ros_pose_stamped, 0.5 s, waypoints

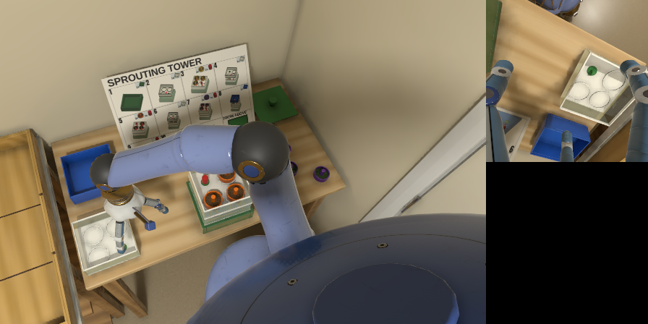R 367 285 126, 0 -1 -100, 9 100 -1, 142, tips 0 -82 146, 71 40 146, -70 40 146. Base. Camera -35 242 1047, 42 -27 -86, -41 -91 9
pose: {position: {x: 0.3667, y: 0.2845, z: 0.1256}, orientation: {x: -0.048, y: -0.999, z: 0.005, w: 0.002}}
gripper: {position: 0.1421}
thumb: {thumb_x: 0.0000, thumb_y: -0.0820, thumb_z: 0.1460}
index: {index_x: 0.0706, index_y: 0.0404, index_z: 0.1459}
middle: {middle_x: -0.0704, middle_y: 0.0405, middle_z: 0.1461}
base: {forward: 0.0000, left: 0.0000, turn_left: 0.000}

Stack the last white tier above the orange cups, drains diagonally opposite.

pose: {position: {x: 0.3753, y: 0.3707, z: 0.0809}, orientation: {x: -0.005, y: -1.000, z: 0.001, w: 0.000}}
thumb: {thumb_x: 0.0000, thumb_y: -0.0997, thumb_z: 0.1344}
index: {index_x: 0.0868, index_y: 0.0498, index_z: 0.1343}
middle: {middle_x: -0.0866, middle_y: 0.0499, middle_z: 0.1344}
